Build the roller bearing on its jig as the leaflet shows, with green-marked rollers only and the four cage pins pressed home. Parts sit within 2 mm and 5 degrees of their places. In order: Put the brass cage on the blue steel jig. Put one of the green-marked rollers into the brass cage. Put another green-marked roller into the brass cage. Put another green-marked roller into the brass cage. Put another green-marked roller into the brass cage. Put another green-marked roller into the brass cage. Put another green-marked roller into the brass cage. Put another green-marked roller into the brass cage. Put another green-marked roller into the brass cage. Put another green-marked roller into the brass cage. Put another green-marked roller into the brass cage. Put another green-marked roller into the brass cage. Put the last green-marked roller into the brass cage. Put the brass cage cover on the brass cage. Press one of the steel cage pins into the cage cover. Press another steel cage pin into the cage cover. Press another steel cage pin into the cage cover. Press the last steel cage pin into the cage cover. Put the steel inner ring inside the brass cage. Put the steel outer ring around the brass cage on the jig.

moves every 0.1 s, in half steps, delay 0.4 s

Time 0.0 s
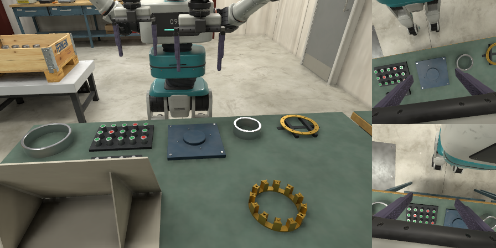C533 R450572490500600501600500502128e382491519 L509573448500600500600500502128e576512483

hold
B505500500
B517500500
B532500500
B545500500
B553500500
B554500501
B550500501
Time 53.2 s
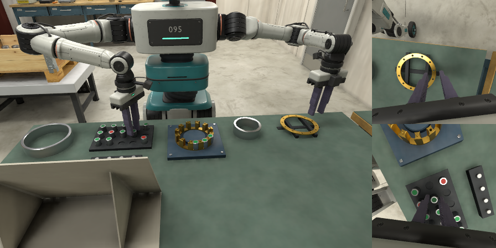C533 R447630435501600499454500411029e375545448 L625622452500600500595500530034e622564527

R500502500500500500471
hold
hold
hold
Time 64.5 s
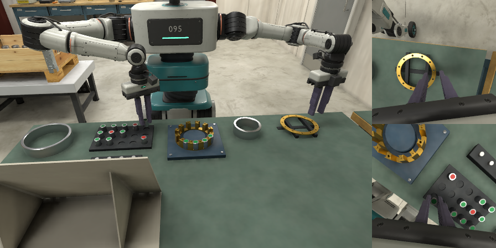C533 R458622446501600499416500446021e384538441 L625622452500600500595500530034e622564527

R573496443
R575496443
R573498443
R569498445
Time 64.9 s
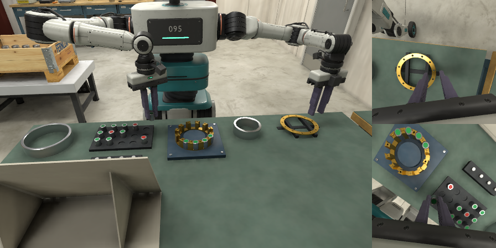C533 R469615437500600500416500446021e395534436 L625622452500600500595500530034e622564527

R556500455
R542506464
R524516478
R510524490
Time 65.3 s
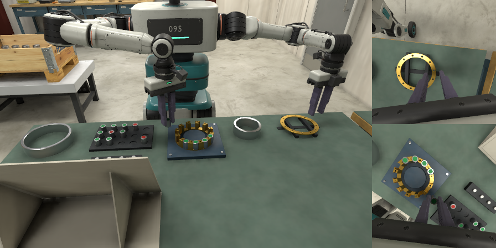C533 R485614424500600501416500446021e411535430 L625622452500600500595500530034e622564527

R504524496
R500520498
R500512500e502498500
hold
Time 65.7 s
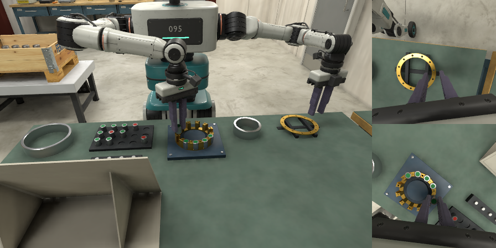C533 R491617419500600500416500446021e418538429 L625622452500600500595500530034e622564527

hold
hold
R498500500
R498502500
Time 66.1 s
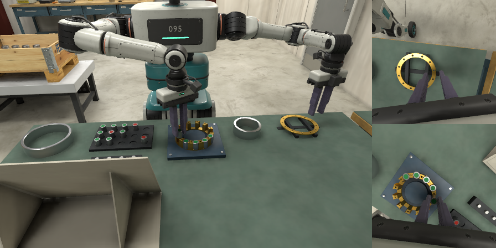C533 R492620419500600500416500446021e418538429 L625622452500600500595500530034e622564527

R500504500
R500508500
R500510500
R500512500
R500514500
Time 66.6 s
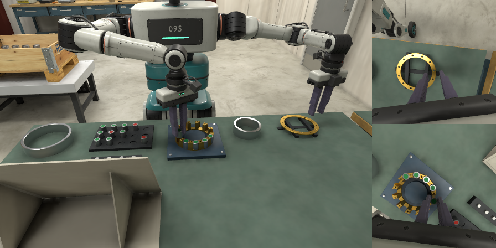C533 R491620419500600500416500446021e418538429 L625622452500600500595500530034e622564527

R500516500
R500516500
R500516500
R500514500
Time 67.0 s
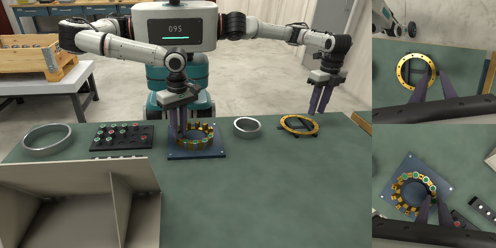C533 R491623419500600500416500446021e418540428 L625622452500600500595500530034e622564527

R500510500
hold
R500502500
hold
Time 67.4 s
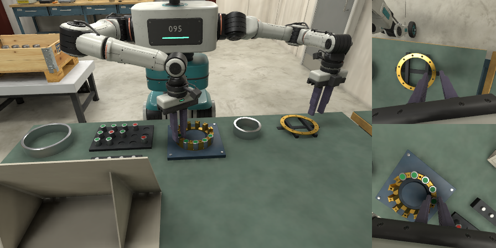C533 R491626419500600500416500446021e419542428 L625622452500600500595500530034e622564527

hold
R500502500500500500515
R500502500500500500508
hold
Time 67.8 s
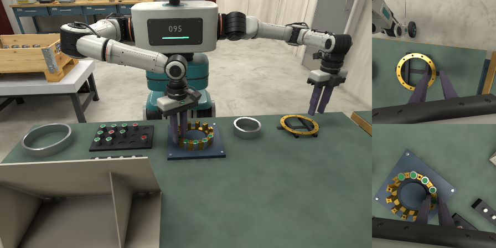C533 R491627419500600500416500446021e419542428 L625622452500600500595500530034e622564527

hold
hold
hold
hold
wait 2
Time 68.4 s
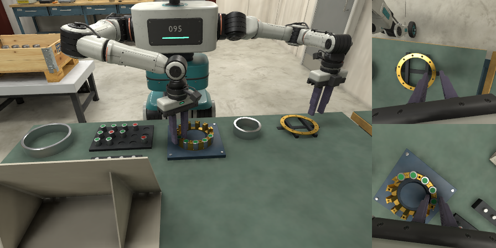C533 R491628419500600500416500446029e419542428 L625622452500600500595500530034e622564527

hold
R500498500
R500492500
R500482500
R500464500
R494452504500502500500
R470456516500508500500
R444468525500516500500
R428484533500520500500
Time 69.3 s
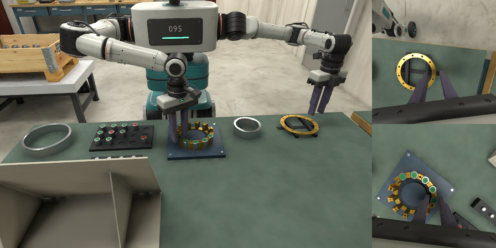C533 R491623419500600499416500446029e418540428 L625622452500600500595500530034e622564527

R424498537502520500500
R420506537502522502500
R418508537502522502500
R418508537502522502500e424496539
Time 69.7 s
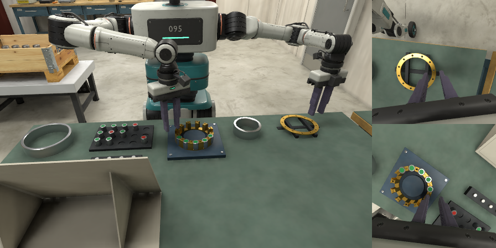C533 R481616424501600499411500455029e406535431 L625622452499600500595500530034e622564527

R420506537500522502500
R422506537500522500500
R422506537502522500500
R424506537502520502500
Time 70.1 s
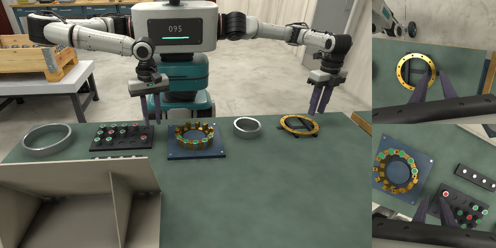C533 R463617432501600499405500470029e389535439 L625622452499600500595500530034e622564527

R432506533502518502500
R448510525500514502500
R462516518500510502500
R478524508502506502500
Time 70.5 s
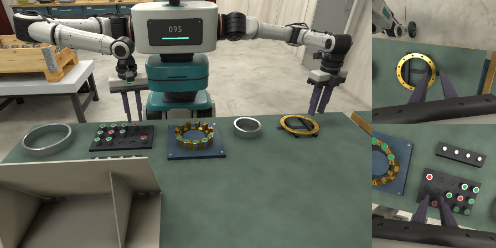C533 R444619442501600499401501488029e372537452 L625622452499600500595500530034e622564527

R492530502e498508500
R498528500
R500518500
R500510500
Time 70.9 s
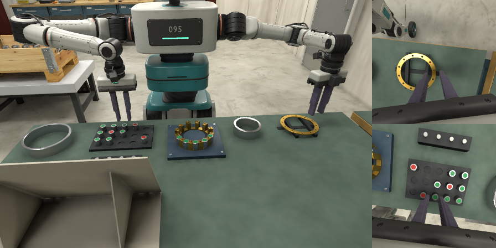C533 R437622445500600499400500495029e364541461 L625622452499600500595500530034e622564527

hold
hold
hold
R500502502
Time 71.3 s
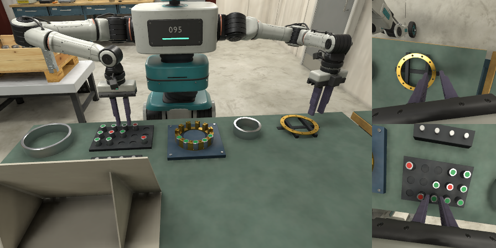C533 R436627445500600500400500495029e365542460 L625622452500600500595500530034e622564526

R500506502
R500510502
R500514502
R500514500
R500512500
R500508500
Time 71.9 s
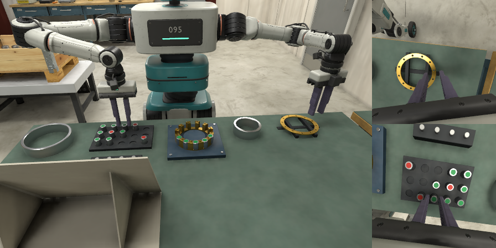C533 R436628445500600500400500495029e365543460 L625622452500600500595500530034e622564526

R500504500
hold
hold
R500500500500500500471
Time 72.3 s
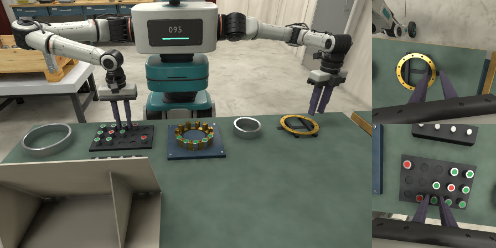C533 R436630445500600500400500495029e365544459 L625622452500600500595500530034e622564526

hold
hold
hold
hold
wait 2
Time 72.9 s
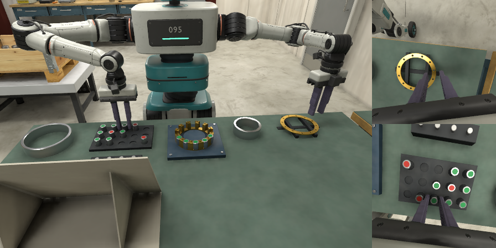C533 R436631445500600500400500495021e365544459 L625622452500600500595500530034e622564526

hold
R500492500
R500480500
R500460500
R504444500
R526438492e518462482
R552446485500500500500
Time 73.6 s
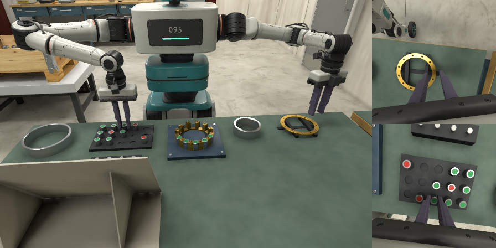C533 R436630445500600500400500495021e365543460 L625622452500600500595500530034e622564526

R572468475
R584488469
R588496469
R588496469e585486443
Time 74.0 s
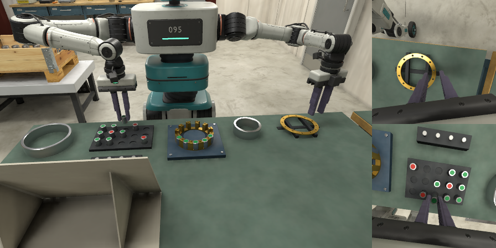C533 R440618444500600499400500495021e369536456 L625621452500600500595500530034e622564526

R588498471
R588498469
R588498471
R586500473
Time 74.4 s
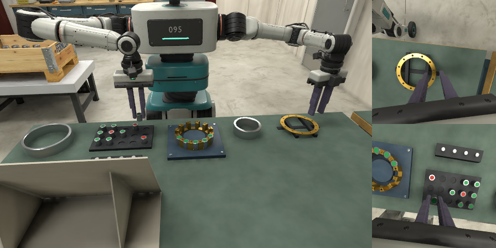C533 R459615437499600500400499495021e388533440 L625622452500600500595500530034e622564526

R572502477
R554504479
R530514486
R512524494
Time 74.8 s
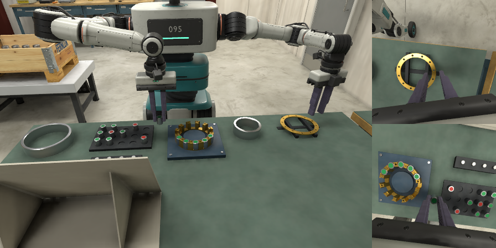C533 R478614431499600500400499495021e407533432 L625622452500600500595500530034e622564527

R502524498
R500518500
R500510500
hold
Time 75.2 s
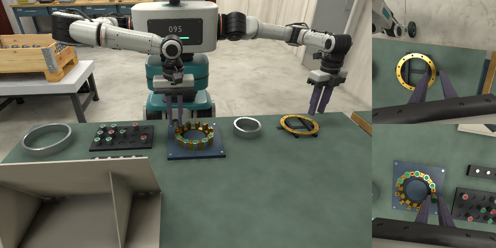C533 R489617427500600500400500495021e415535430 L625622452500600500595500530034e622564527

hold
hold
R498502500
R498504500
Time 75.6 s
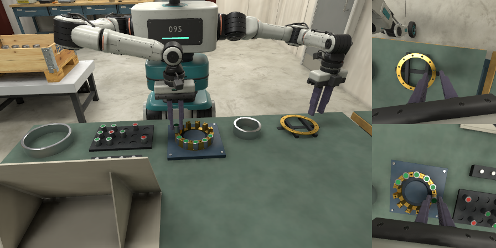C533 R489620427500600500400500495021e415536429 L625622452500600500595500530034e622564527

R500506500
R500508500
R500512500
R500514500
R500516500
R500516500
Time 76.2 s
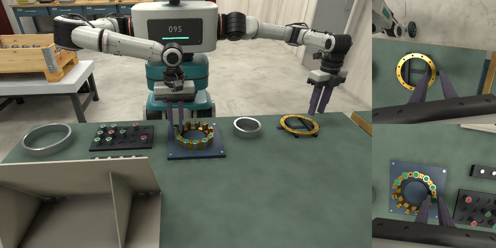C533 R489621427500600500400500495021e415537429 L625622452500600500595500530034e622564527

R500516500
R500512500
R500508500
R500506500
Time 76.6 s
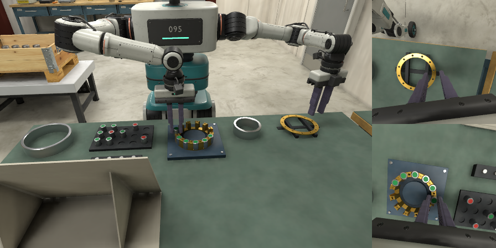C533 R488625427500600500400500495021e415539429 L625622452500600500595500530034e622564527

hold
hold
hold
R500500500500500500514
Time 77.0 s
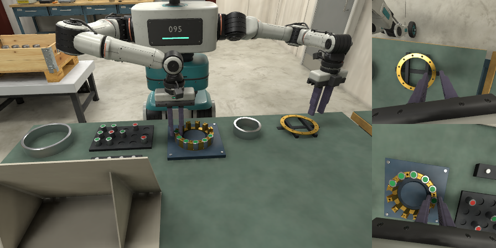C533 R488627427500600500400500495021e416540429 L625622452500600500595500530034e622564527

R500500500500500500508
hold
hold
hold
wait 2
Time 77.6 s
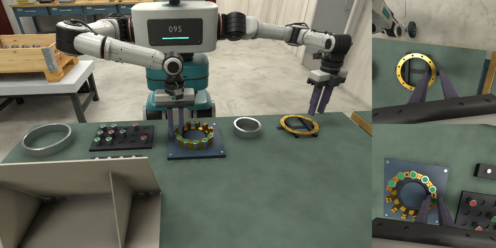C533 R489627427500600500400500495035e416541429 L625622452500600500595500530034e622564527

hold
R500496500
R500488500e500486502
R498472500
R496454500
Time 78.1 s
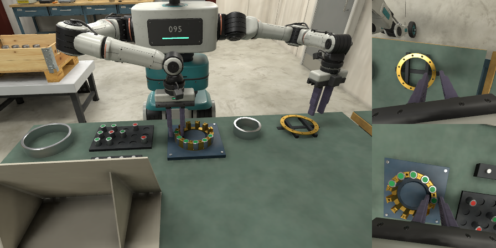C533 R489627427500600500400500495029e416540429 L625622452500600500595500530034e622564527

R478450506
R448464515
R424480521
R412494523
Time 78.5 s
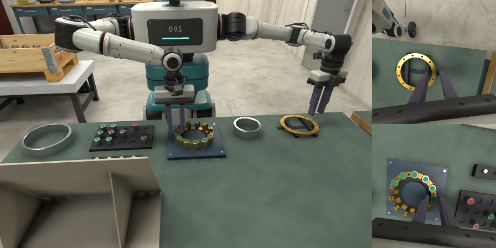C533 R488621427500600499400500495029e415536429 L625622452500600500595500530034e622564527

R412502523
R414506523
R414508525e419502547
R412506525
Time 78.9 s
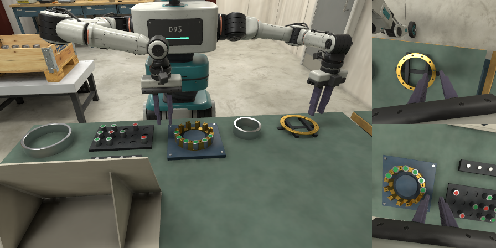C533 R473616431501600499400501495029e399533435 L625622452499600500595500530034e622564527

R412504523
R410506525
R412506525
R416504523e433516581
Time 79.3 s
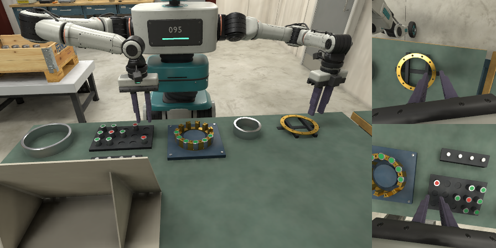C533 R454617437501600499400501495029e380535446 L625622452499600500595500530034e622565526

R430506519
R446514515
R464522510
R482528504
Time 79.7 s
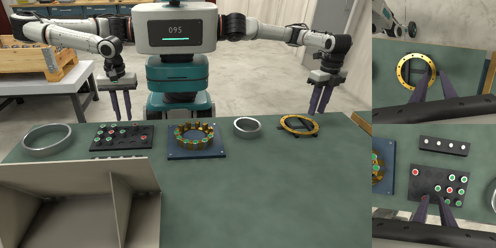C533 R434618442501600499400501495029e363539464 L625622452499600500595500530034e622564527

R494530502
R498524500
R500516498
hold
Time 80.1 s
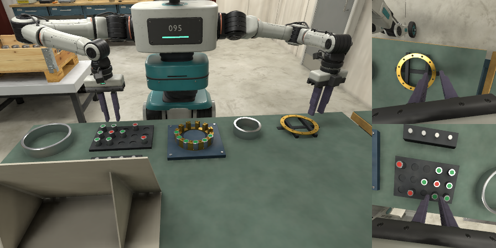C533 R426623445500600500400500495029e357543473 L625622452500600500595500530034e622563527

hold
hold
R502502500
R502506500
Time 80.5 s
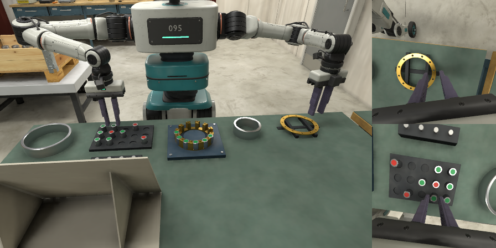C533 R426627445500600500400500495029e357544472 L625622452500600500595500530034e622563527

R502510500
R500514500
R500514500
R500512500
R500510500
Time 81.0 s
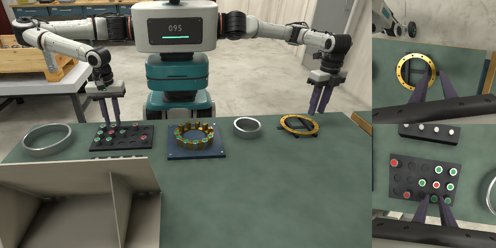C533 R426627445500600500400500495029e358544472 L625622452500600500595500530034e622563527

R500506498
hold
hold
R500500500500500500471
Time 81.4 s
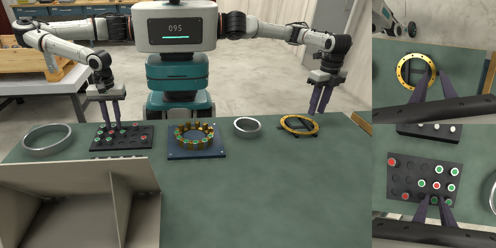C533 R426630445500600500400500495029e358545471 L625622452500600500595500530034e622563527

hold
hold
hold
hold
hold
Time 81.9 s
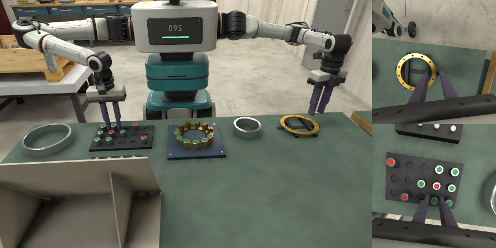C533 R426631444500600500400500495029e358546471 L625622452500600500595500530034e622563527

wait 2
R500492500
R500480500
R500460500
R506444500
R526440496e514468478
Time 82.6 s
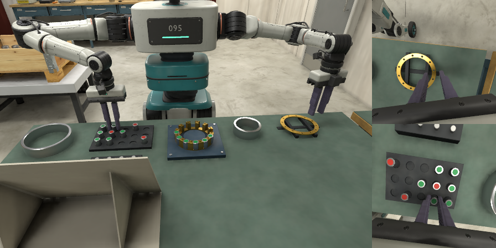C533 R426631444500600500400500495021e358545471 L625622452500600500595500530034e622563527

R550446491
R572468487
R586490487
R590498485e579474415
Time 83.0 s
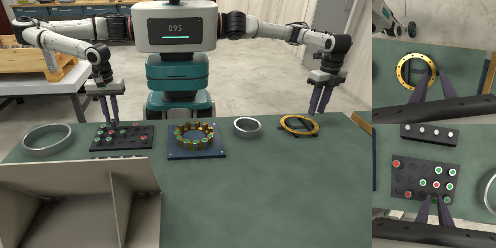C533 R427621444500600499400500495021e359541470 L625622452500600500595500530034e622564527

R592498485
R594498485
R592498485
R592498485
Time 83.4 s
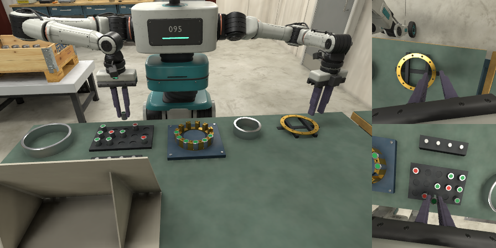C533 R446615441499600500400499495021e373534451 L625622452500600500595500530034e622564527

R590498485e588492459
R590498485
R592496485
R592498485
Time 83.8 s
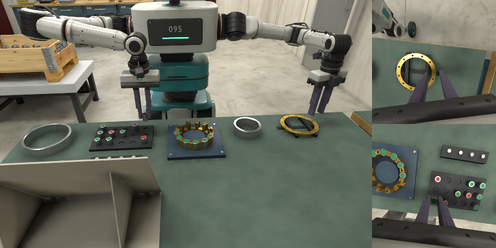C533 R464615438499600500400499495021e394532437 L625622452500600500595500530034e622564527

R590498483
R590498485
R590498485
R588498485
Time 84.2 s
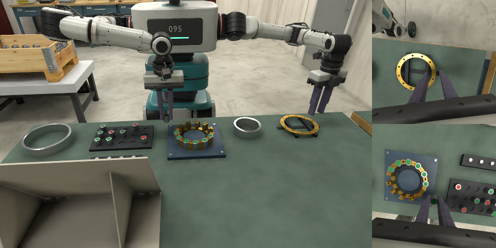C533 R485614434499600500400499495021e414532430 L625622452500600500595500530034e622564527

R586498485
R572502487
R554506491
R532514492
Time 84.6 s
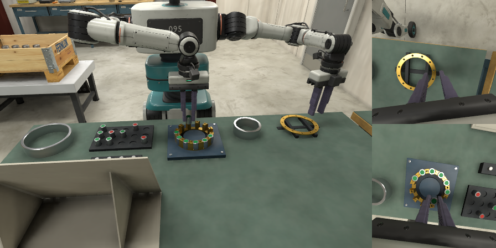C533 R505614431499600500400499495021e434534429 L625622452500600500595500530034e622564527

R514524494
R504524498
R500518500
R500510500
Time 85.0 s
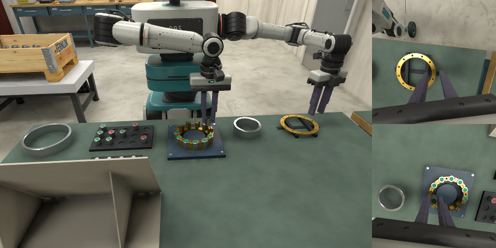C533 R520615429500600500400500495021e446536430 L625622452500600500595500530034e622564527

R500504500
hold
hold
hold
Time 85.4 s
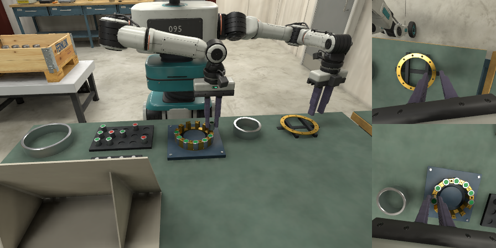C533 R520620428500600500400500495021e446538430 L625622452500600500595500530034e622564527

R500502502
R500506502
R500508500
R500510500
R500514502
R500516500
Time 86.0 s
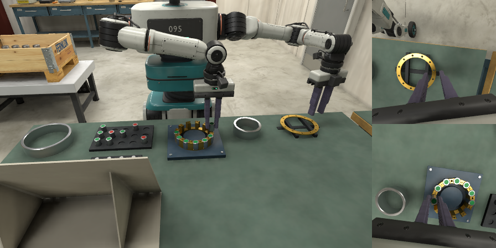C533 R521620428500600500400500495021e447539430 L625622452500600500595500530034e622564527

R500516500
R498516500
R498516500
R498512500
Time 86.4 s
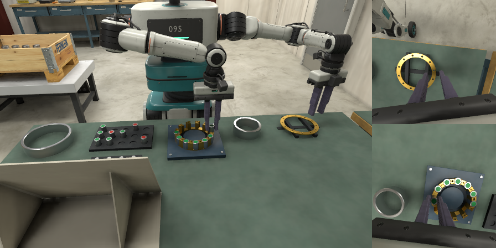C533 R521623428500600499400500495021e447540430 L625622452500600500595500530034e622564527

R500510502
hold
R500502502
R498502500
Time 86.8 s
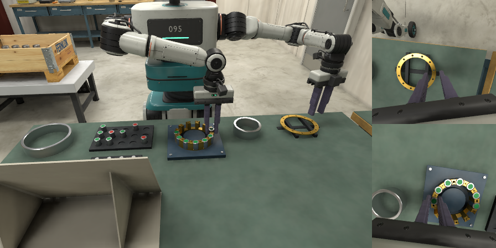C533 R521627428500600500400500495021e447542430 L625622452500600500595500530034e622564527

hold
hold
R498502500500500500514
R498502500500500500508
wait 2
